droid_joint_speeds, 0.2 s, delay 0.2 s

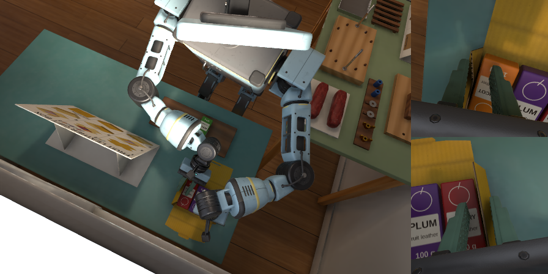R joints 107 -9 -92 79 -146 89 76, 569 125 54, 68 -4 -73, 15 -97 20, 26. L joints 104 35 -72 81 -113 105 52, 592 275 51, -2 21 -98, 17 -96 -21, 26. Torso joints 353. Base. Camera 730 220 1069, -36 -13 -93, -54 84 9

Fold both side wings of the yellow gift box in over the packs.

[-0.16, 0.37, 0.24, 0.38, -0.08, -0.38, 0.27, 0.56, -0.16, 0.27, 0.35, 0.08, 0.37, -0.36, -0.19, 0.40, 0.000, 0.000, 0.000, 0.00]
